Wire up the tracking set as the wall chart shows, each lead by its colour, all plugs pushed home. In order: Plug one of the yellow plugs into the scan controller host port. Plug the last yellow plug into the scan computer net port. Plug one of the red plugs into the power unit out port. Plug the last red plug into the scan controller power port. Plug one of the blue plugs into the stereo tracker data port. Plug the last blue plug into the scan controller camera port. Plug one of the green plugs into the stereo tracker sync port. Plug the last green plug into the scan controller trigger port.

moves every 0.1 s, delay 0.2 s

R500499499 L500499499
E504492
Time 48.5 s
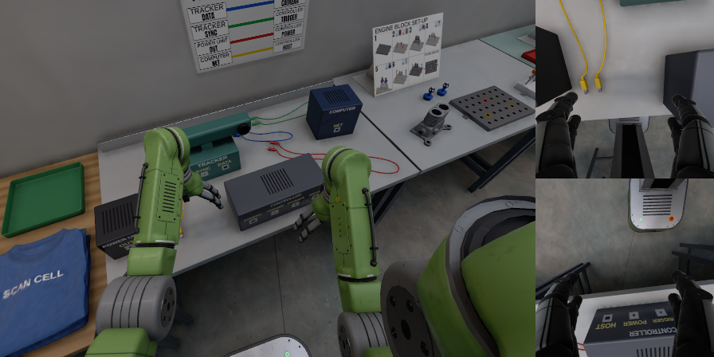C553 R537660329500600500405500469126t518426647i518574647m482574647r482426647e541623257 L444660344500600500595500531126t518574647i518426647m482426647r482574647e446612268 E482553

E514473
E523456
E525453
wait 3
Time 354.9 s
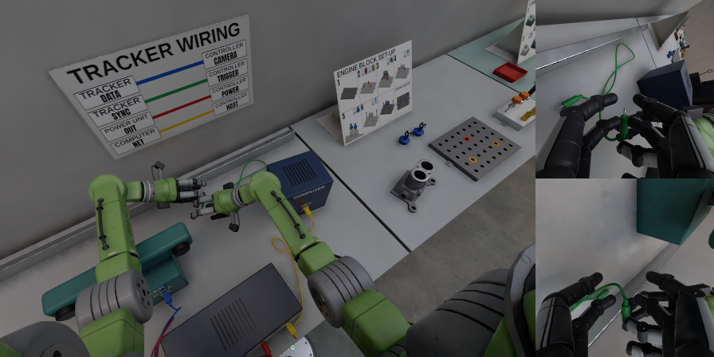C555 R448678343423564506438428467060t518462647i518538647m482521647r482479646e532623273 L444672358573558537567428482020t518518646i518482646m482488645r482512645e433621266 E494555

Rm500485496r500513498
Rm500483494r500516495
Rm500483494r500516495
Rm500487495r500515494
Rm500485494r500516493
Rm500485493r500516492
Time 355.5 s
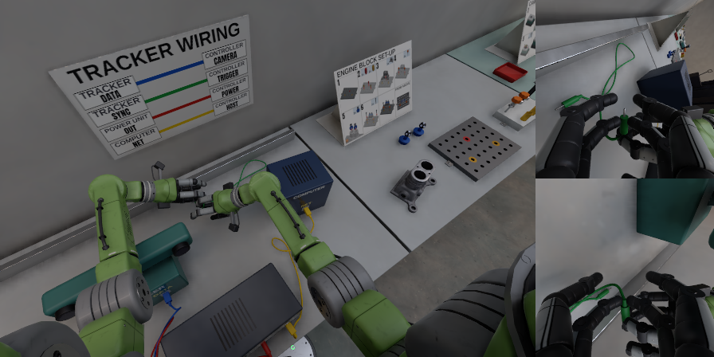C555 R448678343423564506438428467060t518462647i518538647m482509643r482490644e532623273 L444672358573558537567428482020t518518646i518482646m482488645r482512645e433621266 E494555

hold
hold
hold
Lm500490500r500510500
Lm500492498r500508498
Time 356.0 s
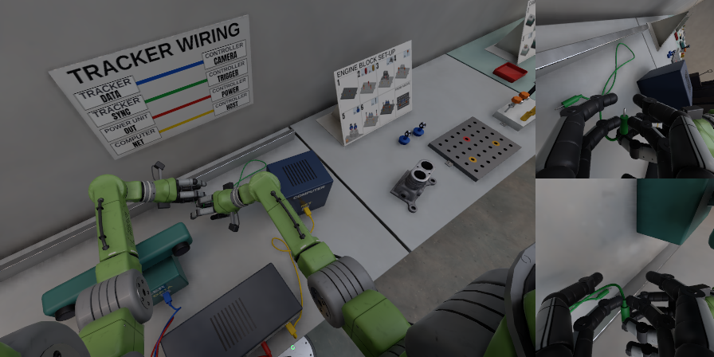C555 R448678343423564506438428467060t518462647i518538647m482508643r482490644e532623273 L444672358573558537567428482020t518518646i518482646m482488645r482512645e433621266 E494555

Lm500492498r500508498
Lm500496501r500504501
Lm500500503r500500503
Lm500502503
R501499499
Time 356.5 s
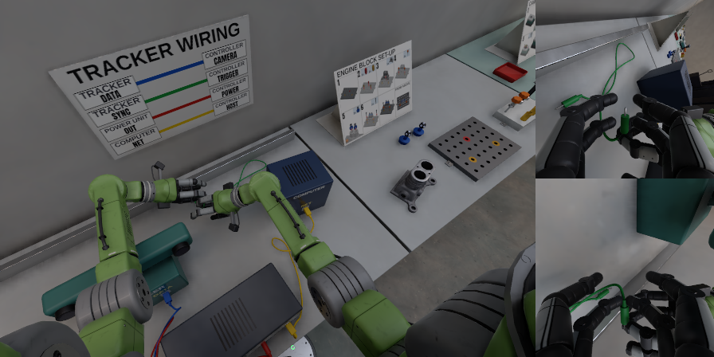C555 R448678343423564506438428467060t518462647i518538647m482508643r482490644e532623273 L444672358573558537567428482020t518518646i518482646m482479644r482520644e432621266 E494555

hold
Lr500499500
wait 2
L490489493
L479476488e494496495
L475460486e493493494
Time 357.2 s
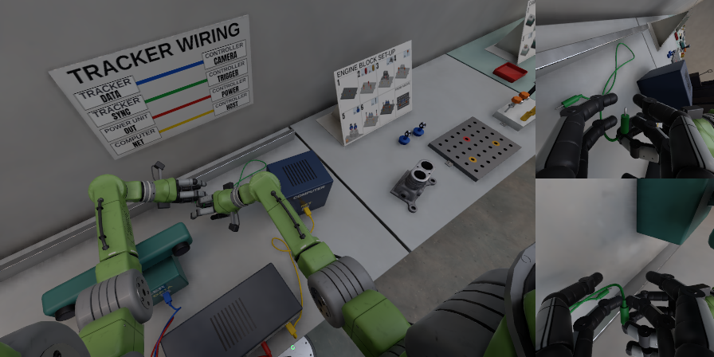C555 R448678343423564506438428467060t518462647i518538647m482508643r482490644e532623273 L444672358573558537567428482020t518518646i518482646m482482646r482518646e432621266 E494555

R502498498e499499501 L478450488e493487496
R507495498499500495500e500494501 L483443490e495490500
R514491498497501489500 L487443492
R518488498495502485500 L491450494
R519487498494502482500 L493459496
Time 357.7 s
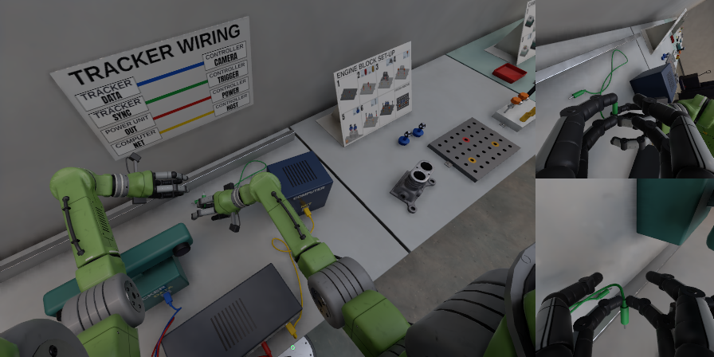C555 R450678343426567505435431468060t518462647i518538647m482508643r482490644e532622273 L433651352572558537567428483020t518518646i518482646m482482646r482518646e430618264 E494555

R519487498494502480500 L497475497
R518487498494502479500
R516489498494503479500
R515489498495503479500
R516489498495503479500
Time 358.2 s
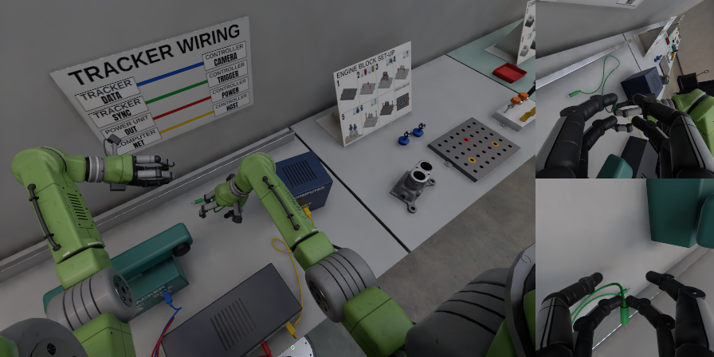C555 R459673342451587500415452477060t518462647i518538647m482508643r482490644e528613276 L430637351573558537567428482020t518518646i518482646m482482646r482518646e428613264 E494555

R517488498495503479500 L501499499
R518488498495503479500
R518487497496502479500
R518488497497502482500
R516490497498502486500
